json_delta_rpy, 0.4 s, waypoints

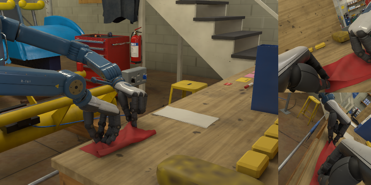R 644 -376 881, 3 3 -100, 75 66 4, 0, tips 22 52 174, 29 66 177, 6 66 176, -18 70 173, -39 73 155. L 775 -254 888, 6 -45 -89, -67 64 -37, 0, tips 18 -58 178, 24 -75 179, 9 -64 89, -15 -61 79, -31 -60 72. Camera 681 -1381 1345, 10 96 -28, 99 -11 -1

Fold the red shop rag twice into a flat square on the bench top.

{"right": {"position": {"x": -7.4, "y": -4.8, "z": -3.5}, "rotation": {"roll": 0.1, "pitch": 0.0, "yaw": 0.0}, "grip": 0.27, "thumb": {"thumb_x": 0.0, "thumb_y": -22.0, "thumb_z": 2.7}, "index": {"index_x": 2.1, "index_y": 34.7, "index_z": 2.2}, "middle": {"middle_x": 0.0, "middle_y": 30.2, "middle_z": 3.2}, "ring": {"ring_x": -1.2, "ring_y": 35.4, "ring_z": 2.2}, "little": {"little_x": -1.4, "little_y": 32.3, "little_z": 0.2}}, "left": {"position": {"x": 0.0, "y": -0.1, "z": 0.2}, "thumb": {"thumb_x": 5.9, "thumb_y": -24.7, "thumb_z": -8.6}, "index": {"index_x": 2.6, "index_y": 21.6, "index_z": -8.4}, "middle": {"middle_x": 0.0, "middle_y": 0.1, "middle_z": 0.5}, "ring": {"ring_x": -0.3, "ring_y": 0.3, "ring_z": 0.2}, "little": {"little_x": 0.7, "little_y": 0.3, "little_z": 0.9}}}
